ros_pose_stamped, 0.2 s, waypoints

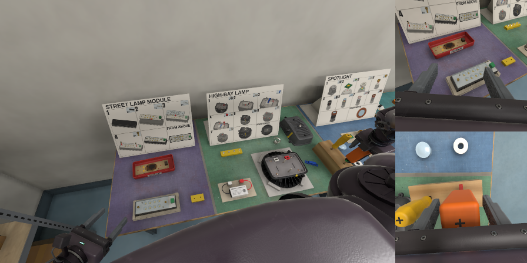R 188 -837 169, -3 -22 -97, -99 12 0, 71. L 321 193 211, 65 -57 -50, -66 -75 0, 77. Base. Head -22 53. Camera 121 -30 817, 56 -22 -80, -37 -93 0
right_pose: {position: {x: 0.1885, y: -0.8366, z: 0.1686}, orientation: {x: 0.659, y: -0.743, z: 0.075, w: 0.086}}
right_gripper: {position: 0.0709}
left_pose: {position: {x: 0.3207, y: 0.1929, z: 0.2112}, orientation: {x: 0.812, y: -0.306, z: 0.465, w: 0.177}}
left_gripper: {position: 0.0772}
base: {forward: 0.0000, left: 0.0000, turn_left: 0.000}
head: {pan: -0.384, tilt: 0.925}

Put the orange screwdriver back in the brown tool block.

right_pose: {position: {x: 0.1895, y: -0.8361, z: 0.1690}, orientation: {x: 0.659, y: -0.743, z: 0.075, w: 0.086}}
left_pose: {position: {x: 0.3208, y: 0.1928, z: 0.2112}, orientation: {x: 0.812, y: -0.306, z: 0.465, w: 0.176}}
base: {forward: 0.0000, left: 0.0001, turn_left: 0.000}
head: {pan: -0.382, tilt: 0.923}
